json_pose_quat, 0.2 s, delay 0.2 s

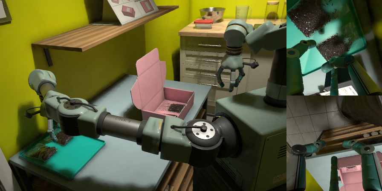R 384 -139 943, 0 1 -100, 1 100 1, 47, tips 0 -32 146, 27 16 146, -27 16 146. L 510 614 853, 1 -1 -100, 74 67 0, 72, tips 0 -21 112, 48 -28 147, -49 -28 147. Base. Camera -357 476 1413, 85 -24 -48, -32 -94 -8
{"right": {"position": [0.384, -0.139, 0.943], "rotation": [0.000, 0.004, 1.000, 0.003], "gripper": 0.047, "thumb": [0.000, -0.032, 0.146], "index": [0.027, 0.016, 0.146], "middle": [-0.027, 0.016, 0.146]}, "left": {"position": [0.510, 0.614, 0.853], "rotation": [0.006, 0.405, 0.914, -0.004], "gripper": 0.072, "thumb": [0.000, -0.021, 0.112], "index": [0.048, -0.028, 0.147], "middle": [-0.049, -0.028, 0.147]}, "base": [0.000, 0.000, 0.000]}

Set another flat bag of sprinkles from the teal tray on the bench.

{"right": {"middle": [-0.028, 0.016, 0.146]}, "left": {"position": [0.517, 0.617, 0.832], "rotation": [0.047, 0.405, 0.913, -0.020], "thumb": [0.000, -0.020, 0.112], "middle": [-0.048, -0.027, 0.147]}}
